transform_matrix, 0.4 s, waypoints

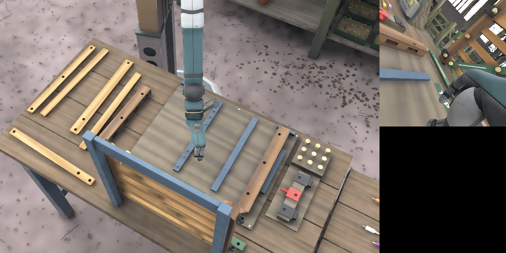R 240 -671 73, 0 -21 -98, 30 -93 20, 21, tips 15 22 124, 16 71 125, 6 44 74. Base. Camera 362 -1370 1397, -11 52 -85, 98 21 0
matrix: 0.954 0.299 0.001 0.240 0.293 -0.934 -0.206 -0.671 -0.061 0.197 -0.979 0.073; gripper: 0.021; thumb: 0.015 0.022 0.124; index: 0.016 0.071 0.125; middle: 0.006 0.044 0.074
base: 0.000 0.000 0.000

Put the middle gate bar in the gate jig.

matrix: 0.965 -0.175 0.195 0.131 -0.134 -0.969 -0.208 -0.671 0.225 0.174 -0.959 0.069; gripper: 0.026; thumb: 0.014 0.018 0.124; index: 0.016 0.075 0.125; middle: 0.006 0.043 0.075
